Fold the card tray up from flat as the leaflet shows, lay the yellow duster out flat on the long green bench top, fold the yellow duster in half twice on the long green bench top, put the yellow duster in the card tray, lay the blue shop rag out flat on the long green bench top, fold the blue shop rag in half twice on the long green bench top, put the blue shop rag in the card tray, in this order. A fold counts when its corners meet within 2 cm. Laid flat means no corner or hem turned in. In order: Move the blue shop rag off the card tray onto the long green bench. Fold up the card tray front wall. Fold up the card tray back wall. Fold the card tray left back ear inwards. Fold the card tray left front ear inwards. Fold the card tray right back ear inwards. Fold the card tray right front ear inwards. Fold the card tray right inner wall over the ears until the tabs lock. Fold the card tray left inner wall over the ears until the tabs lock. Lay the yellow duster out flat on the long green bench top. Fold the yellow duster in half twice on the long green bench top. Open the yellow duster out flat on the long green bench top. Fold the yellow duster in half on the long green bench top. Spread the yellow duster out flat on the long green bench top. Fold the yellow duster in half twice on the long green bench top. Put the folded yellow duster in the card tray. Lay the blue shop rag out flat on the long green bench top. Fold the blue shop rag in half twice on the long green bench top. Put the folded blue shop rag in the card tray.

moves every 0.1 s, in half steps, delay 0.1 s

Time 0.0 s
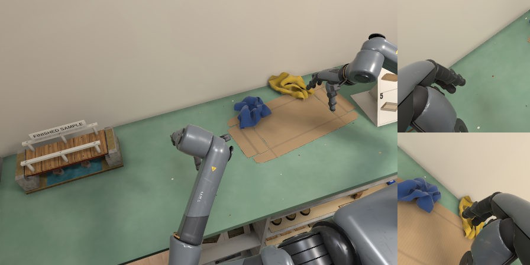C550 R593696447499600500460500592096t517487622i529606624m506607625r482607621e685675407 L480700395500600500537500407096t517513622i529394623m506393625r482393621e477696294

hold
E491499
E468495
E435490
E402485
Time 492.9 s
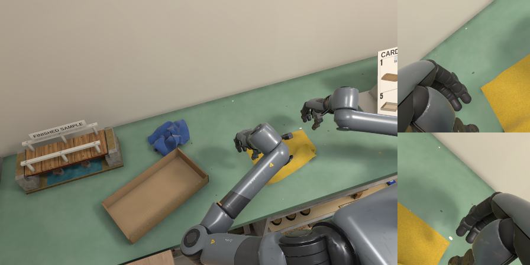C550 R591732448502600493463507593030t517524624i526570625m506570625r485570621e684700400 L531731417503600494535493406031t517477623i526430624m506430625r485430621e488711326

R484530498489506495500 L518526540491504496500
R484532496490504498500 L516526539491504496500
R486532496492502499500 L514528538493504497500
R493534497494502498500 L514532534494502498500
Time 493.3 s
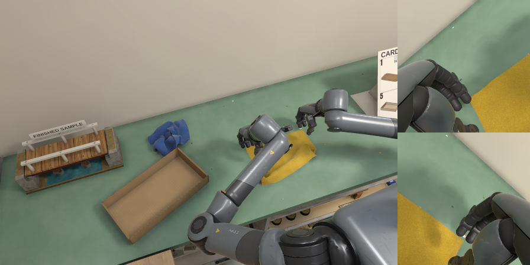C550 R587739447504599485466515593030t517524624i526570625m506570625r485570621e678703402 L535737425505599486531485406031t517477623i526430624m506430625r485430621e492711335

R496532498 L510534522497502497500
R498528499 L506536511498502499500
R499522497 L502532505
R498516499 L499522502
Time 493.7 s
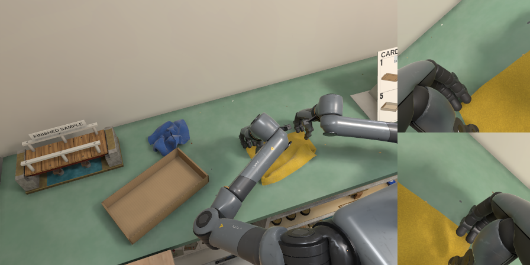C550 R586746447505598483467517593030t517524624i526570625m506570625r485570621e677706401 L537744430506598483530482406031t517477623i526430624m506430625r485430621e495712338

hold
R500502500 L501502498
hold
hold
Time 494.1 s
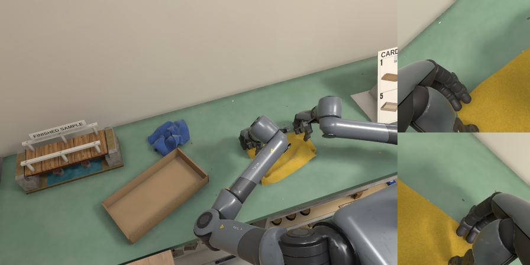C550 R586747447505598483467517593030t517524624i526570625m506570625r485570621e676707401 L537747430506598484530483406031t517477623i526430624m506430625r485430621e496713338

L500502500
R500504500 L500506500
R500510500 L500510500
R500510500 L500510500
R501508498 L501508498
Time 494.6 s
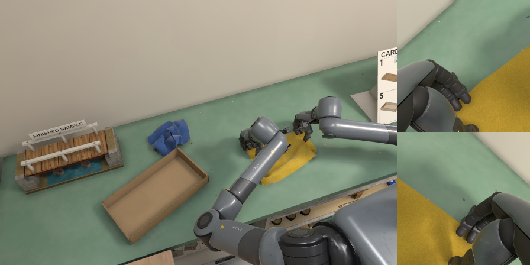C550 R586748447505598483467517593030t517524624i526570625m506570625r485570621e677707401 L537748430506598483530483406031t517477623i526430624m506430625r485430621e496713338

R501506498
L500502500
hold
L500502500
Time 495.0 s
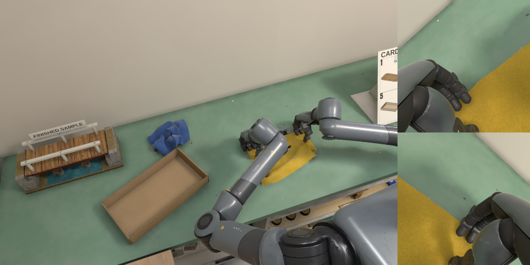C550 R586749447504599484467517593030t517524624i526570625m506570625r485570621e677707400 L537749430506598484530483406030t517477623i526430624m506430625r485430621e496714337

Li500500501
Lm500499500
hold
R498504504i500501500 L497504503
R497504507 L495504507
R493504512 L493504512
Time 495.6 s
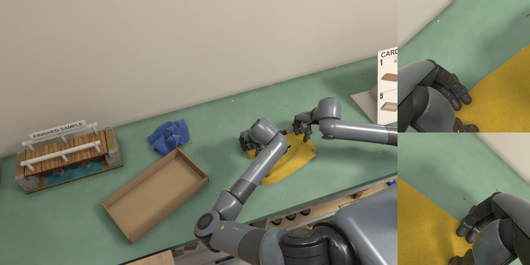C550 R586749447504599484467517593029t517524624i526569624m506570625r485570621e676707401 L536749430506599484530483406030t517477623i525432625m506430625r485430621e496714337

R490504518 L491504516i500498500
R489506521 L490504520i500497500
R488506523i500503501 L489504521i500496500
R490506524 L489504521
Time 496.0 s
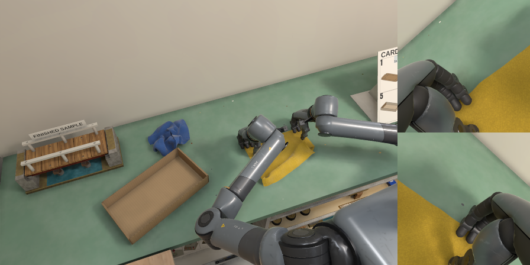C550 R584749451504599484467517593028t517524624i525568624m506569624r485570621e674707402 L535749433506599484530483406030t517477623i525432624m506430625r485430621e497713339

R490506524 L489506521
R488506523i500505501 L489506521i500496501
R488508523 L489506521
R487508525 L486506522
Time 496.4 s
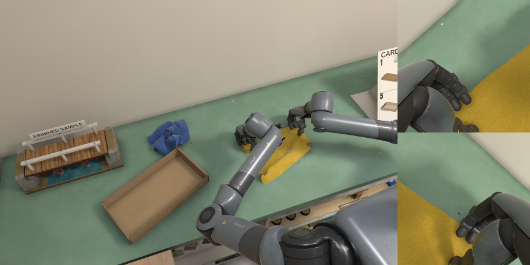C550 R582749456504599484467517593029t517524624i525568624m506570624r485570621e670707404 L533749438506599484530483406030t517477623i526431624m506430624r485430621e498712341

R487508525i501506501 L486506522
R487508525 L489508521i500496501
R489508526m500502501 L489508521i500495501
R489508526i501506501 L489508521
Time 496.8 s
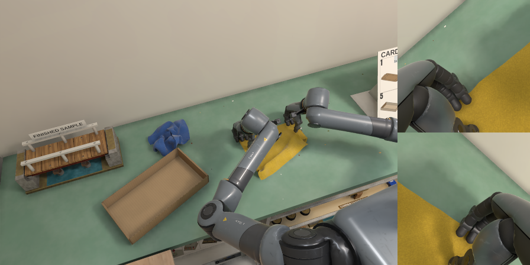C550 R579749461504599484467517593029t517524624i525569624m506570624r485570621e666706406 L530749442506599484530483406030t517477623i526431624m506430625r485430621e499711344

R487508525 L486508522
R487508525i501506501 L488508523
R490510524m500501500 L488508523
R491508522 L490508520i501494501
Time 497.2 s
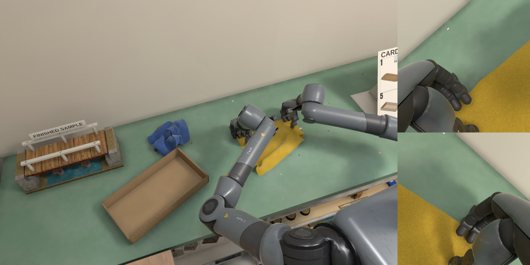C550 R577749466504599484467516593030t517524624i526570625m506570625r485570621e662706407 L528749446506599484530483406030t517477623i526431624m506430625r485430621e500709347

R492508520 L489508517
R491508516 L492508514
R493508512 L493508512
hold
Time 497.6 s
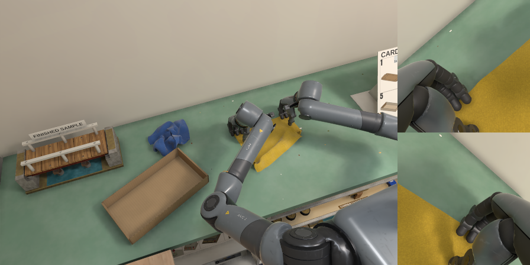C550 R575749469504599484467517593031t517524624i526571625m506571625r485570621e659705409 L526749449506599484530483406030t517477623i526430625m506430625r485430621e501708349

Rm500499500
hold
Ri500504501
hold
L499504502
R502498501 L500492500
R500486500 L499476497
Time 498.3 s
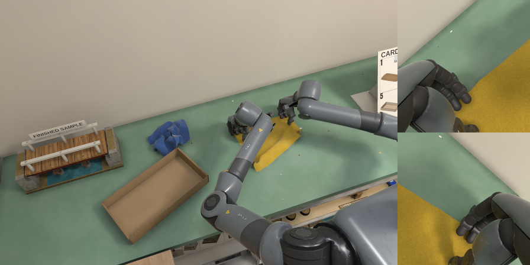C550 R575749470504599484467516593030t517523624i526571625m506570625r485570621e658705409 L526748450506599484530483406031t517477623i526429625m506430625r485430621e501708350

R501470498i500502500 L501454492500498500500i500501500
R503458493i500497499 L505442478504498502500i500504499
R506454485504500502500i500496499 L509448458509498504500
R508458480507498503500 L510464444513498505500
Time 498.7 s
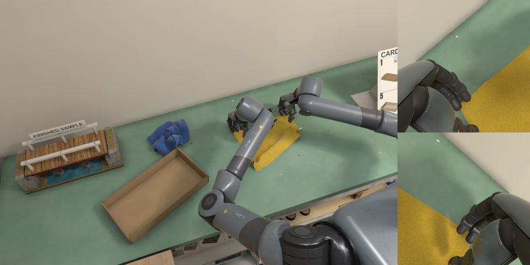C550 R575744469504599483467517593031t517524624i526573625m506570625r485570621e659703410 L526740448506599485531484406032t517477623i526427625m506430625r485430621e499706349

R512466470514498504500 L512480436515496506500i500501500
R515476463517496505500i500499500 L513490432515496506500
R517484459518496508500 L514492430517496507500e475518440
R518488458520496508500 L516492431517496507500
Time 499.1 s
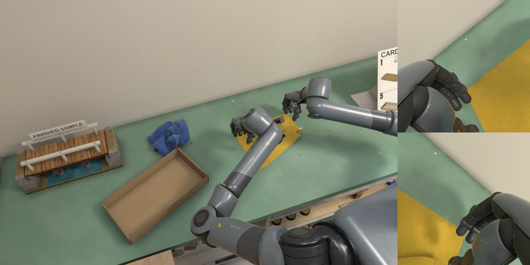C550 R577736464502600493465507593030t517524624i526570625m506570625r485570621e666704407 L529735435501600496534496406031t517477623i526429625m506430625r485430621e493711337

R517490459519496506500 L513494436515496506500
R513492464516496504500e539500479 L511494446513496505500
R509494473511496505500 L511496459509496504500
R508496482509498504500 L508498471506498502500
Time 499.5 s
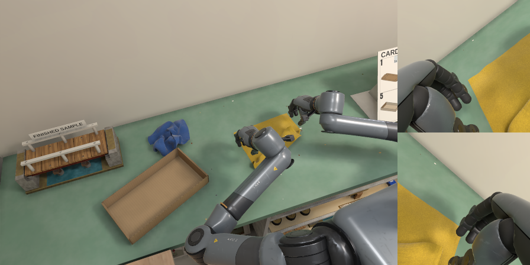C550 R581734455496600507462492592030t517524624i526570625m506570625r485570621e676705402 L531733422497600509536509407031t517477623i526430625m506430625r485430621e490714325

R505500489 L504500484
R502500496 L500500496500500500500
hold
hold
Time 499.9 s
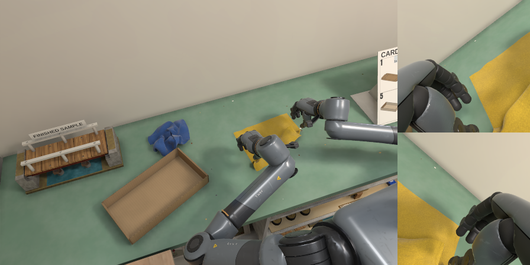C550 R582733453495599512462487591030t517524624i526570625m506570625r485570621e679705400 L532733418495599512537512408031t517477623i526430625m506430625r485430621e489715322

R492502494504494502500t500498500i500502500m500502500r500503500 L504504502504504502500t500503500i500497500m500497500r500496500
R484504487506490502500t500493500i501507500m500507500r499507500 L508506501507508503500t500506500i501493500m500493500r499493500
R476506479507486505500 L509510499510512502500m500494500
R469506476510484506500 L511510500512516503500i500496500
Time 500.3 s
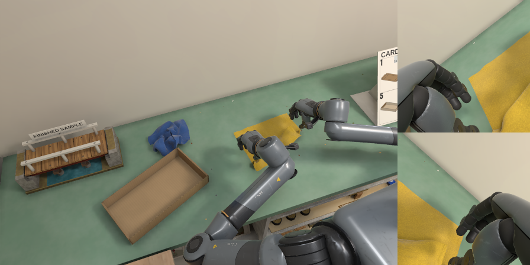C550 R580734452493599513458485590034t517522624i526572625m506572625r485573621e679706400 L533733418495599514534515407036t517479623i526427625m506427625r485426621e489715321

R467508475512482507500 L511512500512516503500
R465510475512482507500 L511510500514516504500
R466510473510482508500 L513512501514518502500
R466508473510482508500 L512512503514518502500
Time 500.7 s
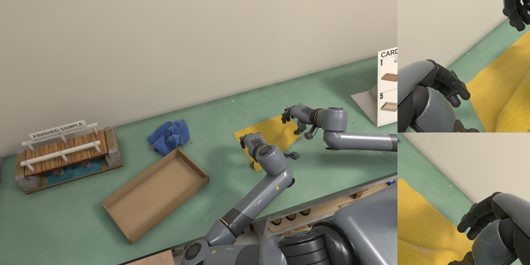C550 R573735447487597520448476582043t517517624i526577625m506577625r485577621e679709398 L535736419494597524523524406043t516483623i526423625m506423625r485423621e488715316

R468508474510480506500 L510514502514516504500
R469510476510482506500 L510516502512516503500
R474518480510486506500e499512491 L508522501510512502500e496500483
R479528483508488506500 L506528500506508500500
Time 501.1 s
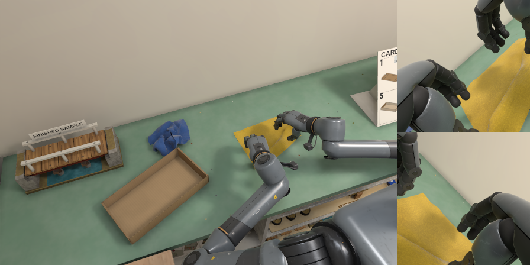C550 R565737442479594525439467572043t517517624i526577625m506577625r485577621e678712396 L538738420496594534510534406043t516483623i526423625m506423625r485423621e487715310

R489534491 L504528502
R495534496 L502526501502502501500
R500528500 L502520501
R500520500 L500514500
